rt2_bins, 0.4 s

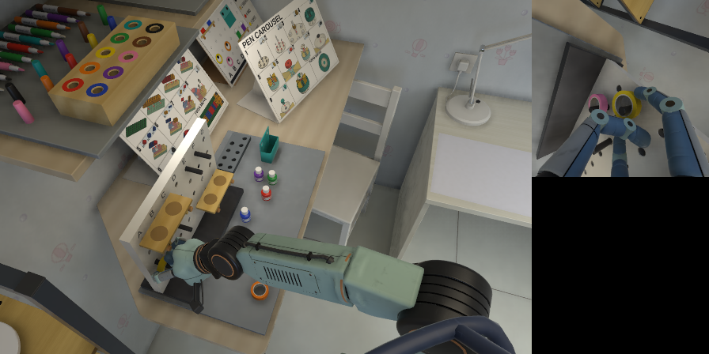R 571 74 135, 69 16 -70, 69 15 71, 44, tips 0 29 102, 28 15 150, -26 13 150. Camera 155 264 938, 36 -51 -78, -84 -53 -4

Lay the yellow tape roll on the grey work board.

0 103 121 131 127 130 128 205 128 128 128 128 128 128 128 128 128
